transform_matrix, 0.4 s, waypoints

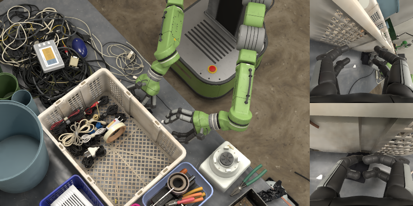R 685 183 30, 72 8 -69, 11 -99 0, 0, tips 0 0 147, 18 11 108, -18 11 108, -18 -11 108. L 650 357 91, 70 -61 -38, -13 -63 77, 60, tips 18 38 147, 18 -38 147, -18 -38 146, -18 38 146. Camera 1145 805 1795, -28 -30 -91, -75 66 1
right matrix: 0.690 0.105 0.716 0.685 0.073 -0.994 0.076 0.183 0.720 0.000 -0.693 0.030; gripper: 0.000; thumb: 0.000 0.000 0.147; index: 0.018 0.011 0.108; middle: -0.018 0.011 0.108; ring: -0.018 -0.011 0.108
left matrix: 0.705 -0.133 0.697 0.650 0.486 -0.625 -0.611 0.357 0.517 0.769 -0.376 0.091; gripper: 0.060; thumb: 0.018 0.038 0.147; index: 0.018 -0.038 0.147; middle: -0.018 -0.038 0.146; ring: -0.018 0.038 0.146

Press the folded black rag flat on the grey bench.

right matrix: 0.689 0.105 0.717 0.685 0.072 -0.994 0.077 0.183 0.721 -0.002 -0.693 0.022
left matrix: 0.705 -0.133 0.697 0.650 0.486 -0.625 -0.611 0.357 0.517 0.769 -0.376 0.092; ring: -0.018 0.038 0.147
